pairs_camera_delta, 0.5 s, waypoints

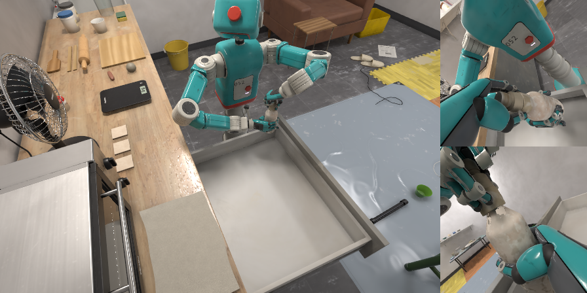R 216 -114 929, 80 -46 39, 60 56 -58, 21, tips 11 12 80, 14 46 82, 4 40 82, -8 43 79, -17 61 71. L 195 -149 865, 6 63 77, 82 42 -40, 20, tips 6 -17 82, 17 -47 83, 4 -46 82, -6 -26 38, -14 -27 35. Camera 1588, -6 -63 -77

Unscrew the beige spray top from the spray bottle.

R: position x=+0 y=+0 z=+0 rotation rx=+0.1 ry=-0.1 rz=+0.0 grip=-15 thumb thumb_x=+4 thumb_y=+38 thumb_z=-17 index index_x=-1 index_y=-22 index_z=-7 middle middle_x=+0 middle_y=-8 middle_z=-3 ring ring_x=+0 ring_y=-9 ring_z=-3 little little_x=+0 little_y=+0 little_z=+0 | L: position x=+1 y=-1 z=+0 rotation rx=-1.8 ry=-18.3 rz=-22.2 grip=-18 thumb thumb_x=+12 thumb_y=-39 thumb_z=-29 index index_x=-4 index_y=+23 index_z=-10 middle middle_x=-2 middle_y=+22 middle_z=-12 ring ring_x=+0 ring_y=-1 ring_z=-1 little little_x=+0 little_y=-1 little_z=-1
